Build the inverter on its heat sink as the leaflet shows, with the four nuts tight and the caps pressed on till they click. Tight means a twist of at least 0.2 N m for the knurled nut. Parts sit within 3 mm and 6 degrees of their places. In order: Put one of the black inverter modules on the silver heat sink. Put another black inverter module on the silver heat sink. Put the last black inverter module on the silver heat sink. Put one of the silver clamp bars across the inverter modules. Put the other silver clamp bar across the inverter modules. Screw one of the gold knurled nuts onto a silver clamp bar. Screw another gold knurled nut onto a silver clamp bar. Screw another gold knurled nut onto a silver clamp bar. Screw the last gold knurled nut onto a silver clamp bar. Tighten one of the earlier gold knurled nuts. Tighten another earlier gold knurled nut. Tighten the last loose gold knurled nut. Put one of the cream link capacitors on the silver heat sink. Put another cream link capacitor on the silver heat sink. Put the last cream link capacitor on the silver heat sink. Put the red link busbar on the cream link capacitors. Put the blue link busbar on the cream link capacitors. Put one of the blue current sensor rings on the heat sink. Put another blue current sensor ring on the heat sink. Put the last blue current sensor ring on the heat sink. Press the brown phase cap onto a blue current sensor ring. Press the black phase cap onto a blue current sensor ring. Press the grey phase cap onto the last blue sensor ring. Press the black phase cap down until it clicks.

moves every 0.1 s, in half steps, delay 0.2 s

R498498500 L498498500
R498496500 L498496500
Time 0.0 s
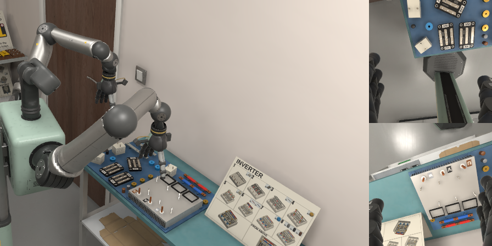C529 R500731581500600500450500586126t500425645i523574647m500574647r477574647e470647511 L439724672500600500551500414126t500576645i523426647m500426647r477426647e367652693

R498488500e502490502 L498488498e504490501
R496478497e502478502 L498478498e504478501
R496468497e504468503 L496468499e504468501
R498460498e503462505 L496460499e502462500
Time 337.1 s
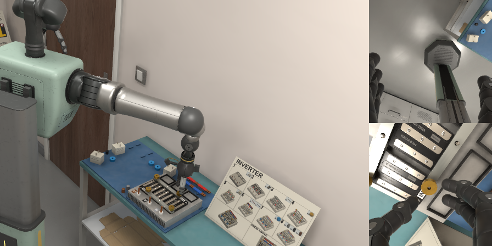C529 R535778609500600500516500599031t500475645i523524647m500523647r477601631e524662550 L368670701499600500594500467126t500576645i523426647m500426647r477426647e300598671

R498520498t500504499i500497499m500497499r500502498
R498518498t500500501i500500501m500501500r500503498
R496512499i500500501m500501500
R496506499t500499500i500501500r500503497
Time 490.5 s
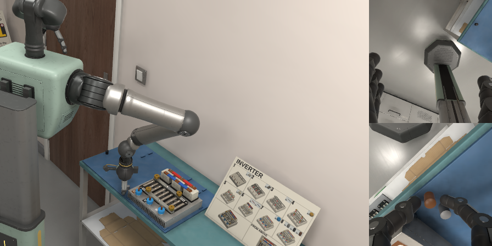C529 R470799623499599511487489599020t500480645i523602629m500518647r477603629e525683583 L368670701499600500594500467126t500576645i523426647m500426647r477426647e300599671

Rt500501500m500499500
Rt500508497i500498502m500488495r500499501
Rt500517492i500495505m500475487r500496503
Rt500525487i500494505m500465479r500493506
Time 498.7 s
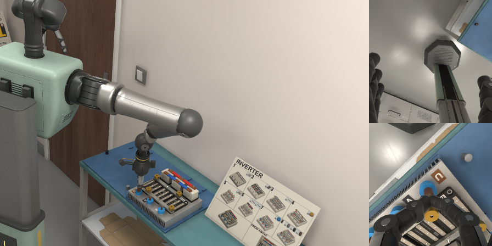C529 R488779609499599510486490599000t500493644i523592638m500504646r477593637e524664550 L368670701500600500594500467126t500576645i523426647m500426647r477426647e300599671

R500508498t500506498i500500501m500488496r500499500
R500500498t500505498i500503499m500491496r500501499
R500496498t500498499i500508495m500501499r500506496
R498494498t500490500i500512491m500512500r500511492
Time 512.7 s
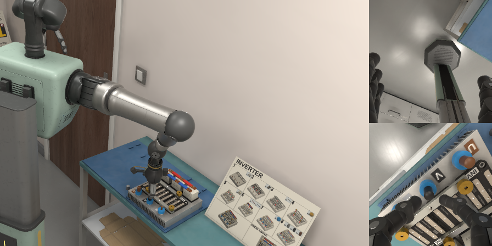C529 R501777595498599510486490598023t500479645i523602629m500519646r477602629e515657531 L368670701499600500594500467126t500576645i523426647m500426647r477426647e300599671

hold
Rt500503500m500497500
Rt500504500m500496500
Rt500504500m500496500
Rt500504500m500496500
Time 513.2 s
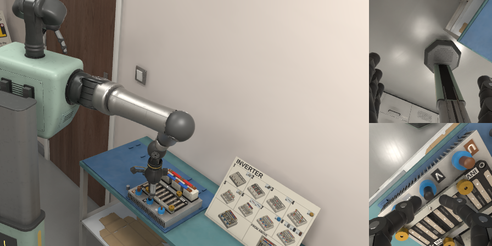C529 R501777595498599510486490598021t500480645i523603629m500518646r477603629e515657531 L368670701499600500594500467126t500576645i523426647m500426647r477426647e300599671

Rt500504500m500496500
Rt500504500m500496500
Rt500504500m500496500
Rt500504500m500496500
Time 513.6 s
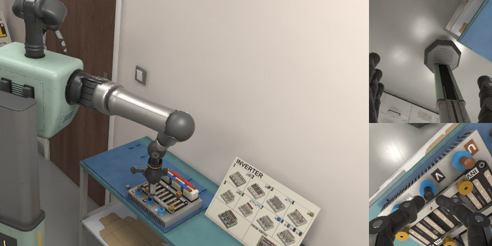C529 R501777595498599510486490598011t500484645i523603629m500513646r477603629e515657531 L368670701499600500594500467126t500576645i523426647m500426647r477426647e300599671

Rt500504500m500495500
Rt500504500m500495500
Rt500504500m500495500
Rt500504500
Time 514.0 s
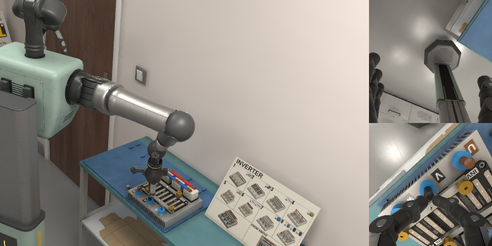C529 R501777595498599510486490598002t500489645i523603629m500508647r477603629e515657531 L368670701499600500594500467126t500576645i523426647m500426647r477426647e300599671

Rt500501500m500498499
Rt500507497i500499501m500488495r500499501
R498500500t500515492i500496503m500476486r500496503
R498502500t500523486i500493506m500466476r500493506
R498506500t500524486i500494505m500465475r500494505
R498512500i500494505r500494505
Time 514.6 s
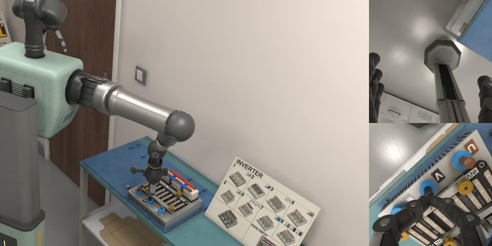C529 R501777595498599510486490598000t500492644i523600632m500504646r477600632e515657531 L368670701499600500594500467126t500576645i523426647m500426647r477426647e300599671

R498514500i500494505r500494505
R496518499t500520489i500494504m500469480r500494504
R496520499t500516492i500497502m500474485r500497502e506512509
R498522500t500512494i500499501m500480489
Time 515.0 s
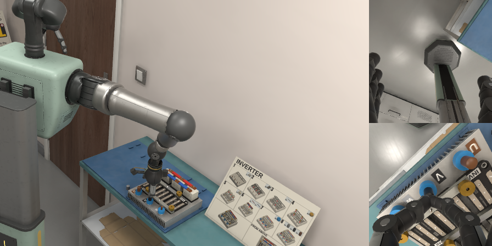C529 R501779595499599510486490598000t500493644i523593637m500504646r477593637e516658533 L368670701500600500594500467126t500576645i523426647m500426647r477426647e300598671

R498516500t500508497i500499500m500485493r500499500
R498506500t500504499i500502499m500492497r500501499
R498500500t500503499i500503498m500494498r500502498
R496494499t500497500i500507495m500503500r500507495
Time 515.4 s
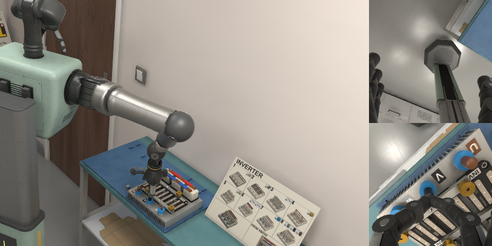C529 R501779595499599510486490598000t500492644i523590639m500504645r477590639e516658532 L368670701500600500594500467126t500576645i523426647m500426647r477426647e300599671

R496492499t500490500i500507495m500513501r500510492
R496492497t500488501i500508493m500515501r500510492
R496492497i500507494m500512501
hold
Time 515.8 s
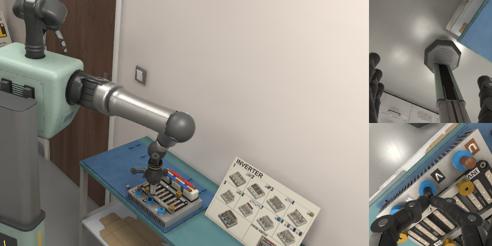C529 R501778595498599510486490598006t500487644i523597634m500511646r477597633e515658531 L368670701499600500594501467126t500576645i523426647m500426647r477426647e300599671

R498496500t500497500
hold
hold
hold
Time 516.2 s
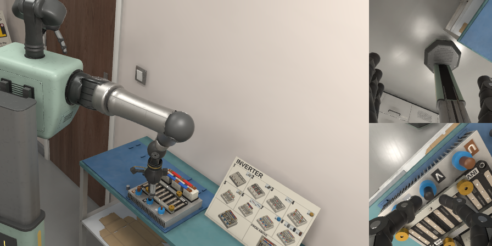C529 R501777595498599510486490598023t500479645i523603629m500519647r477602629e515658531 L368670701499600500594500467126t500576645i523426647m500426647r477426647e300599671

hold
R493492505
R485486513500504500500t500499500m500501500
R473484531500508500500t500498500m500502500
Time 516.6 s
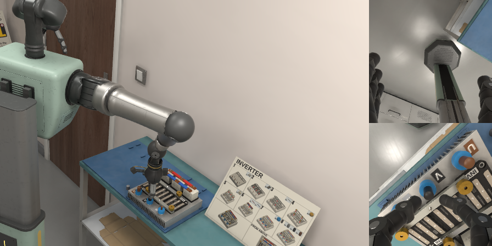C529 R500777596498599510486490598023t500479645i523603629m500520647r477602629e515658531 L368670701499600500594500467126t500576645i523426647m500426647r477426647e300599671

R459482549500510500500m500502500
R448486565500514498500
R438490575500516498500
R435498581500516500500
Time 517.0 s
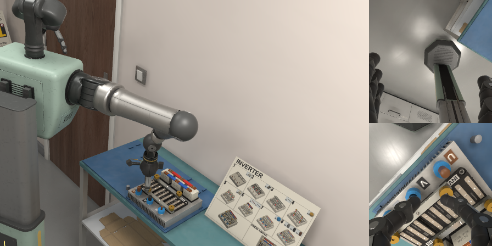C529 R493773606499599511494489599027t500477645i523603629m500521647r477602629e521661541 L368670701499600500594500467126t500576645i523426647m500426647r477426647e300599671

R437504579500518500500
R443512570500516500500e519532637
R450524557500514500500
R465536540
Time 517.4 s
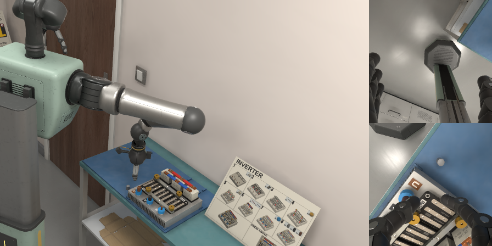C529 R479774623500599510506490599027t500477645i523603629m500522647r477602629e528670570 L368670701499600500594501467126t500576645i523426647m500426647r477426647e300599671

R478546518500504500500
R491552506
R498550500
R501538496
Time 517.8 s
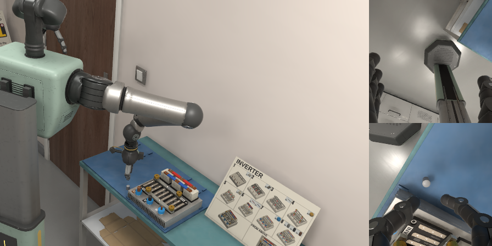C529 R474784629501599510511490599027t500477645i523603629m500522647r477602629e527676584 L368670701500600500594500467126t500576645i523426647m500426647r477426647e300599671

R498522498
R498510500
hold
R498498498
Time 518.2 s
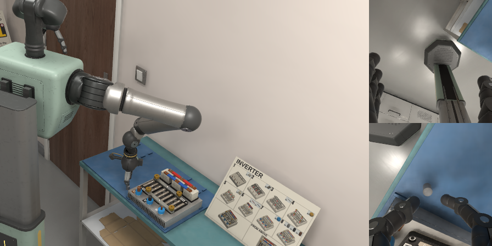C529 R474790629501599510511490599027t500477645i523603629m500522647r477602629e526679585 L368670701499600500594500467126t500576645i523426647m500426647r477426647e300599671

hold
hold
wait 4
R500508498
R501518496
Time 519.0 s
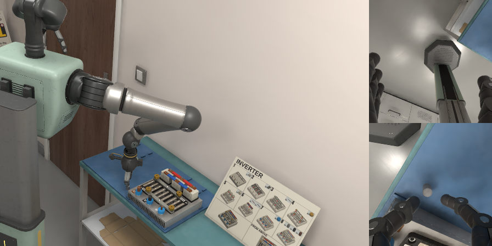C529 R474790629501599510511490599027t500477645i523603629m500522647r477602629e526679585 L368670701499600500594500467126t500576645i523426647m500426647r477426647e300599671

R499528496
R496532497
R498524498e495510513
R498514498e497502514
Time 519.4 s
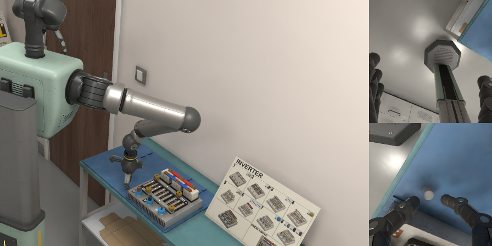C529 R475795629501599510511490599027t500477645i523603629m500522647r477602629e526682585 L368670701499600500594500467126t500576645i523426647m500426647r477426647e300599671

R498506500e499502506
hold
hold
Rt500502500m500498500
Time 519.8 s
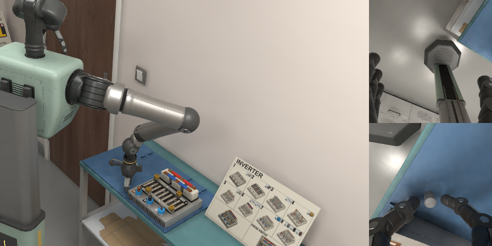C529 R474799629501599510511490599027t500477645i523603629m500522647r477602629e525682587 L368670701499600500594500467126t500576645i523426647m500426647r477426647e300599671

Rt500505500m500495500
Rt500505500m500495500
Rt500505500m500494500
Rt500505500m500494500
Rt500505500m500495500
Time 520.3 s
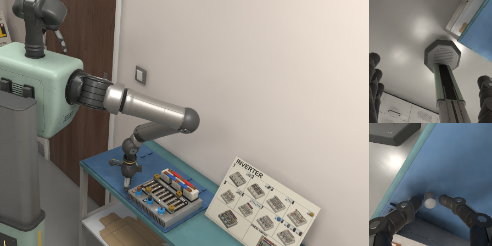C529 R474798629501599510511490599019t500481645i523603629m500517647r477602629e525682587 L368670701499600500594500467126t500576645i523426647m500426647r477426647e300599671

Rt500507498i500499501m500489496r500499501
Rt500516493i500496503m500476488r500496503
Rt500520489i500493506m500469482r500494505
Rt500518491i500494505m500475486r500494505
